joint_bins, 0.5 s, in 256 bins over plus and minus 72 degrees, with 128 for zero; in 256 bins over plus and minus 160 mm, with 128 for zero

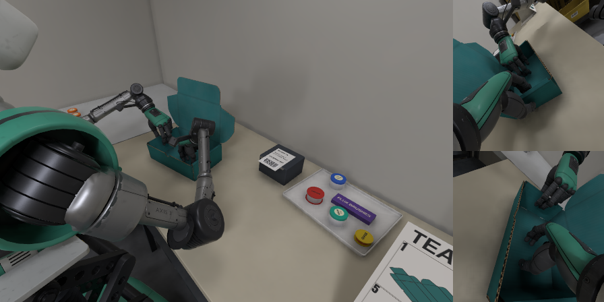R joints 42 23 -36 92 58 -75 -33, 519 -45 17, 1 0 -100, 36 93 0, 41, tips 15 18 124, 24 75 125, 6 72 125, -10 42 59, -22 41 53. L joints 51 21 -25 72 76 -93 -73, 545 112 51, 0 -12 -99, 11 99 -12, 16, tips 15 -32 124, 24 -64 125, 6 -63 125, -10 -41 64, -22 -39 58. Torso joints 221. Base. Camera -35 -558 576, 70 43 -57, 51 -86 -2

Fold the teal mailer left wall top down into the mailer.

128 128 128 128 128 128 128 73 128 128 128 127 130 128 128 129 128 128 127 131 128 128 130 126 127 133 124 135 128 123 0 132 94 110 126 146 121 127 146 120 128 128 123 129 128 124 128 128 128 128
